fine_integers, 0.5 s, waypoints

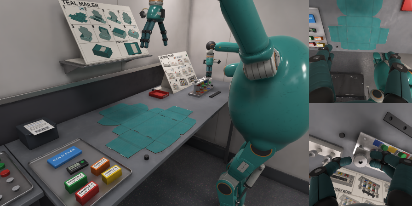R 438 -358 101, -2 -3 -100, -44 90 -2, 38, tips 0 -28 129, 12 27 131, -12 27 131. L 396 378 398, 1 1 -100, 0 -100 -1, 126, tips 0 75 145, 12 -74 147, -12 -74 147. Base. Camera -129 1036 461, 58 -72 -38, -78 -63 0
43807,-35773,10100,6981,-30385,458,3800,0,-2772,12943,1152,2744,13066,-1152,2733,13059,39562,37817,39752,-31364,-12,-90,12610,0,7515,14544,1152,-7408,14653,-1151,-7408,14653,0,0,0

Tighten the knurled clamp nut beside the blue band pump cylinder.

43814,-35766,10101,21766,-22209,209,3713,0,-2752,12954,1152,2623,13046,-1152,2702,13072,39542,37816,39778,-31364,-12,-90,12610,0,7515,14544,1151,-7408,14653,-1151,-7408,14653,2,0,0
